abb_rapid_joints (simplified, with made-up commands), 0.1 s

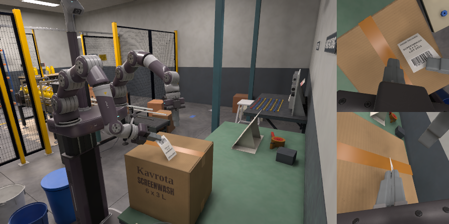R joints 5 40 17 108 -71 -58 142, 531 -54 416, 48 76 -43, 67 -1 74, 0. L joints -15 43 2 72 8 50 -31, 591 23 473, 19 -16 -97, -66 -75 -1, 0. Torso joints 878. Base. Camera 1013 -781 806, -48 83 -29, 87 49 -3
T_ROB_R: MoveAbsJ [5.5,39.5,16.5,107.6,-71.3,-58.0,142.1], v10, fine, tool0;
T_ROB_R: g_MoveTo 0.3;
T_ROB_L: MoveAbsJ [-15.0,43.3,2.1,71.9,7.8,49.8,-30.6], v10, fine, tool0;
T_ROB_L: g_MoveTo 0.0;
Set_torso [878.1];
Set_base [0.0,0.0,0.0];

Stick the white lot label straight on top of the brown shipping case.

T_ROB_R: MoveAbsJ [5.7,39.8,17.1,107.5,-70.7,-58.8,140.2], v30, fine, tool0;
T_ROB_L: MoveAbsJ [-15.2,43.4,2.2,71.9,7.8,49.4,-30.3], v10, fine, tool0;
Set_base [-0.1,-0.1,0.0];
